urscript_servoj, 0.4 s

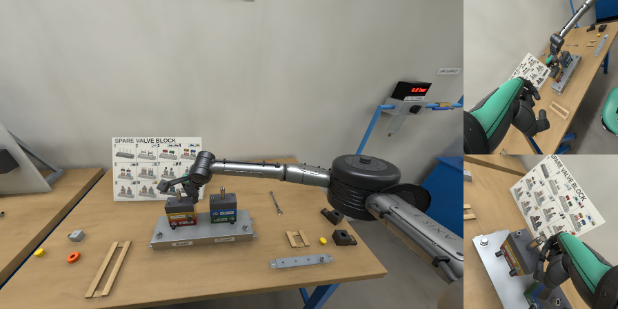R joints 85 15 -94 82 56 -57 48, 545 82 158, 0 -2 -100, 87 49 -1, 3, tips 18 35 107, 18 61 108, 6 43 73, -9 40 65, -21 39 59. L joints 6 70 54 132 108 -109 10, 270 328 446, 0 0 -100, -86 51 0, 12, tips 17 -28 106, 17 -67 108, 6 -44 74, -10 -40 66, -21 -39 59. Torso joints 319. Base. Camera 115 -10 599, 85 -10 -52, -11 -99 1
servoj([1.4790, 0.2649, -1.6336, 1.4381, 0.9744, -0.9907, 0.8392]) # right
rq_move(248) # right
set_thumb([0.018, 0.035, 0.107]) # right
set_index([0.018, 0.061, 0.108]) # right
set_middle([0.006, 0.043, 0.073]) # right
set_ring([-0.009, 0.040, 0.065]) # right
set_little([-0.021, 0.039, 0.059]) # right
servoj([0.1098, 1.2162, 0.9446, 2.2953, 1.8826, -1.9018, 0.1671]) # left
rq_move(223) # left
set_thumb([0.017, -0.028, 0.106]) # left
set_index([0.017, -0.067, 0.108]) # left
set_middle([0.006, -0.044, 0.074]) # left
set_ring([-0.010, -0.040, 0.066]) # left
set_little([-0.021, -0.039, 0.059]) # left
set_torso([0.319])
set_base([0.000, 0.000, 0.0000])

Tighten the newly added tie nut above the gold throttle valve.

servoj([1.4359, 0.2671, -1.5471, 1.2353, 1.5343, -0.8554, -0.2132]) # right
rq_move(250) # right
set_thumb([0.018, 0.036, 0.107]) # right
set_index([0.018, 0.061, 0.107]) # right
set_middle([0.006, 0.044, 0.074]) # right
set_ring([-0.010, 0.040, 0.066]) # right
set_little([-0.021, 0.039, 0.060]) # right
servoj([0.1093, 1.2167, 0.9439, 2.2948, 1.8817, -1.9017, 0.1662]) # left
rq_move(222) # left
set_index([0.017, -0.066, 0.108]) # left
set_middle([0.006, -0.044, 0.075]) # left
set_ring([-0.010, -0.040, 0.065]) # left
set_base([0.000, 0.000, -0.0002])
